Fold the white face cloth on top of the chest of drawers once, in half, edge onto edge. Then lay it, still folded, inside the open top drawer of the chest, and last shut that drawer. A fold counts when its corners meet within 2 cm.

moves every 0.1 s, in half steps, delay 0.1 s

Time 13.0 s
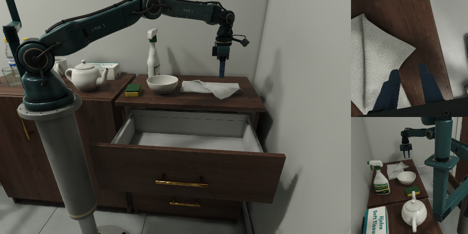C528 R554570474503600499479500402030

R504534497500500500500
R507558495500498500500
R509576493500496500500
R507586493
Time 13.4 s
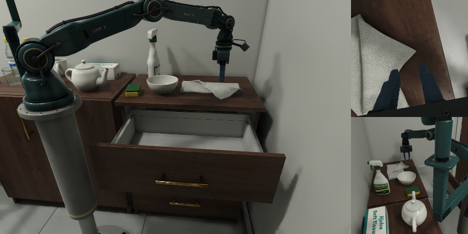C528 R555576474503600499479500402030

R505584495
R504572497
R502554500
R502532500
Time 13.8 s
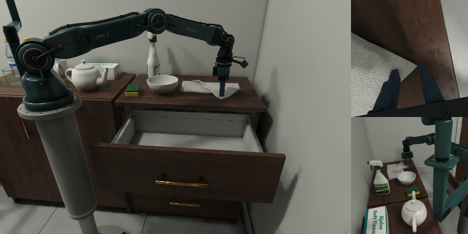C528 R556593472502600499480499402030

hold
hold
hold
hold
R498506498500500500490
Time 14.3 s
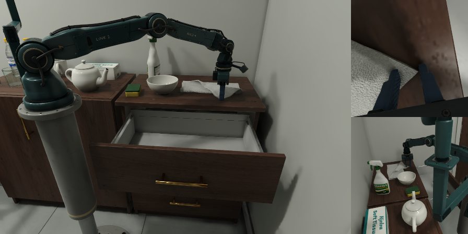C528 R556596472503600499480500402030

R498506498500500500490
R498506498500500500490
R498506498498500500490
R498508498498500500490
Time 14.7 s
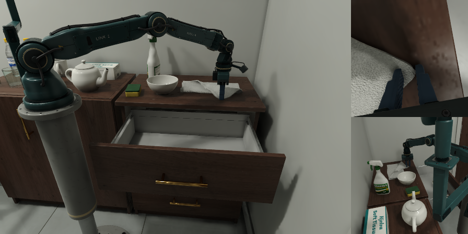C528 R556596472503600500480501402020

R498508498498500500490
hold
R498508498498500502495
R498508498498500502495
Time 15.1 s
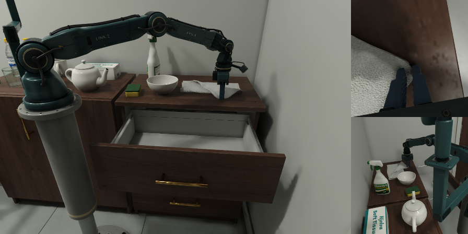C528 R557596473504600500480500402010

R498508498498500500495
hold
hold
R498508498500500502500
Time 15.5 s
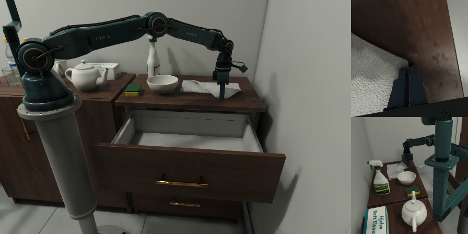C528 R557596473504600499480500402004

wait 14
R498506498
hold
R498508498
hold
hold
hold
hold
hold
hold
hold
hold
R498506498
hold
R498508498
hold
hold
hold
hold
hold
hold
hold
hold
hold
hold
hold
R503488508503498493500
R507468517508496485500
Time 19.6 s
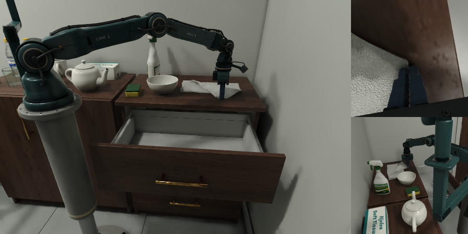C528 R557596473503600500480500402004

R515444530514496474500
R520434539518494469500
R524436549519494467500
R527448555519494467500
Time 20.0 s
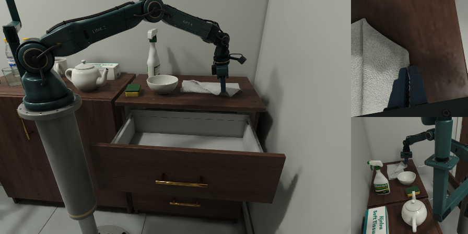C528 R559587478519598508484511402004

R529456560519494467500
R532466562519494467500
R535474568519494467500
R537486569519496467500
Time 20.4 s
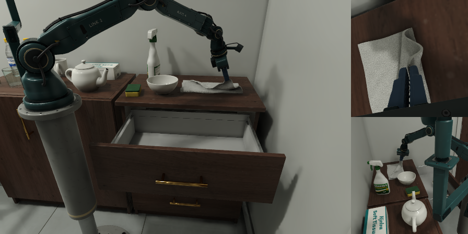C528 R565578490540589522493527404004

R538504577521496468500
R540522579521494468500
R540538579518492471500
R536544575512492476500
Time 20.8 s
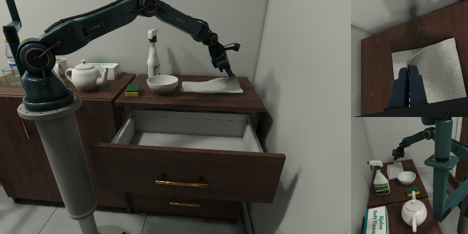C528 R573578504557574535504540409004

R529544558507492483500
R521536543504494487500
R512522524501496492500
hold
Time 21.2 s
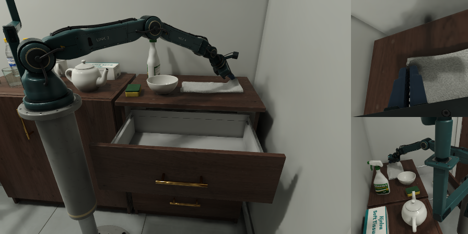C528 R579586517564564542514545412003

hold
hold
R500502498502500500540
R500502500500500500540
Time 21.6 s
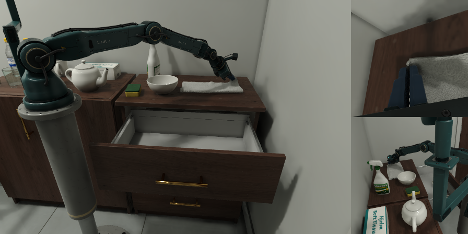C528 R580587518565563543515544412003

R500500500500500500540
R500498500500500500540
R500500498500500500540
R500500500500500500526
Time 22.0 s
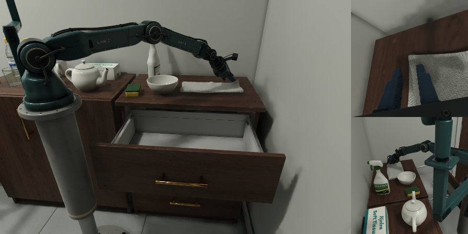C528 R580587518565563543515545412033

hold
hold
hold
hold
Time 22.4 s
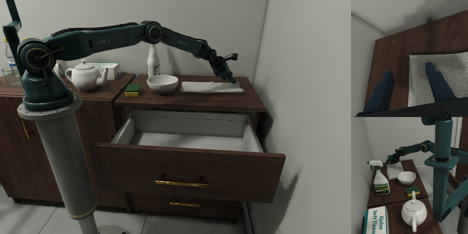C528 R580587518565563543515545412048

R498498498
R486480490
R475460482500498500500
R464446477496494501500
R458448476492490503500
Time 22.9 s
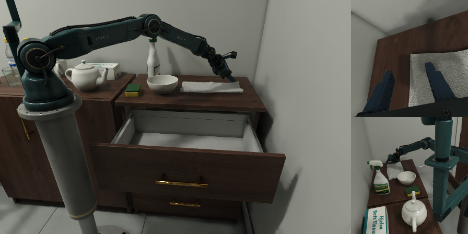C528 R577583517565562543516545412048

R459458482486482504500
R465472485483474505500
R468482489481468505500
R468484491479468505500
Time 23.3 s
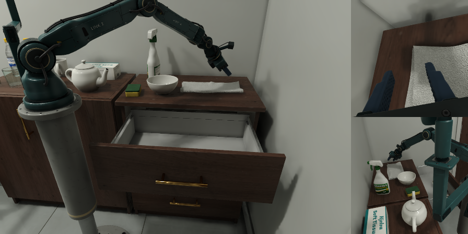C528 R569575513559567545525538411048

R471486492479468505500
R470484490478468503500
R470486490479468505500
R468484491479468505500
